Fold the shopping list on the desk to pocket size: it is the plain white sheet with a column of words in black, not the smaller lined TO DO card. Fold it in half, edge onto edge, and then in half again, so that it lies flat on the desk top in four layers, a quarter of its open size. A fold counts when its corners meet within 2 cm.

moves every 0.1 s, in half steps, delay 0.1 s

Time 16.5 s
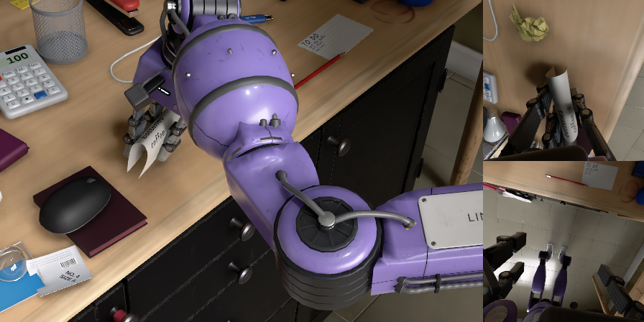C543 R578626485500600500566500575128e649583527 L479687459467593515584536460021e528644372

L494502503516500529490
L496504504516500529492
L494506503514500530500
L494508503514502530500
L494510503514502530500
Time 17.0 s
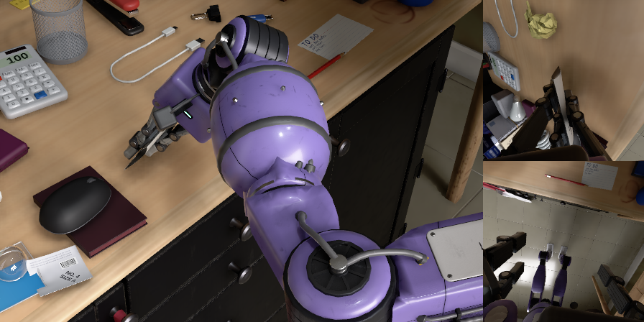C543 R578626485500600500566500575128e649583527 L478688460444579526571561466006e530646363

L496512501516500529500
L496512501514500528500
L497508503508500517500
L500504503503500506500
L500500500
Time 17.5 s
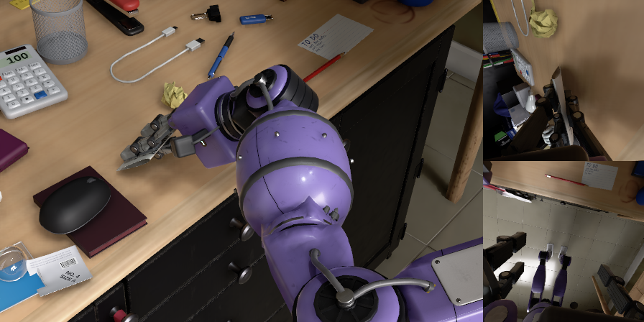C543 R578626485500600500566500575128e649583527 L477691461429561534555579473006e533651356

Le499492499
hold
hold
hold
L501498499500500500520
L504494496500500500538
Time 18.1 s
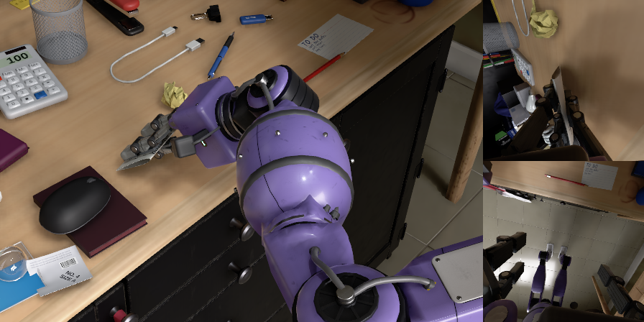C543 R578626485500600500566500575128e649583527 L477690461429562534555579473006e533650356

L503490497
L500486500500500500540
L499482501500500500540
L499484501500500500540
L497486503500500500525
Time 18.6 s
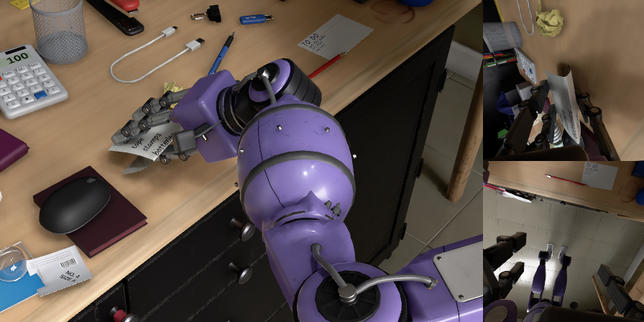C543 R578626485500600500566500575128e649583527 L477687460429561534555579473054e532649355

L496486504
L499482501
L503478497
L513478494
L525480489
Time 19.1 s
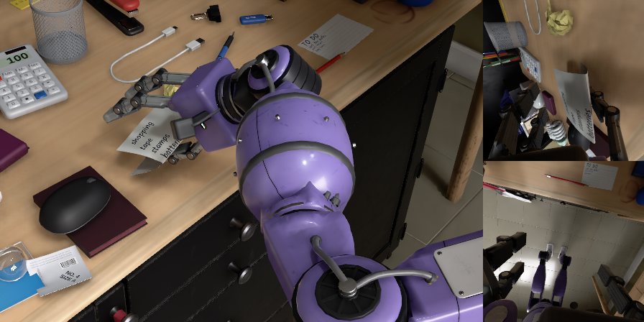C543 R578626485500600500566500575128e649583527 L477682460429561534555579473080e532646355

L533488483
L538490482
L535482482
L532474485499500496460
L522480488492500485460
